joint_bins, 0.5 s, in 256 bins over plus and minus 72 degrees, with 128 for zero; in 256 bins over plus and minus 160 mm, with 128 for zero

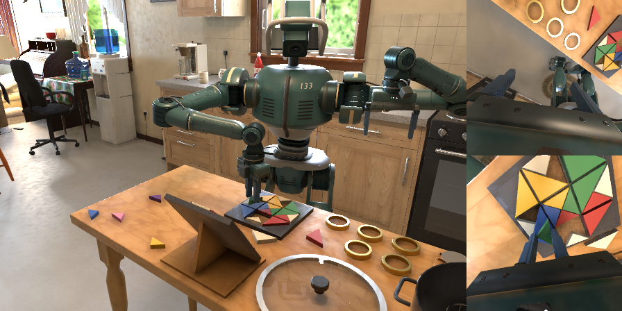R joints 86 28 -99 119 -98 82 -51, 343 -62 61, 0 -1 -100, 60 80 0, 28. L joints 114 84 -76 135 -60 114 -123, 254 318 282, 0 0 -100, 0 -100 0, 110. Torso joints 359. Base. Camera 1318 194 590, -89 -29 -36, -31 95 -1

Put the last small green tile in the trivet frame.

126 101 128 123 127 130 126 60 128 128 128 128 128 128 128 255 129 128 128 128
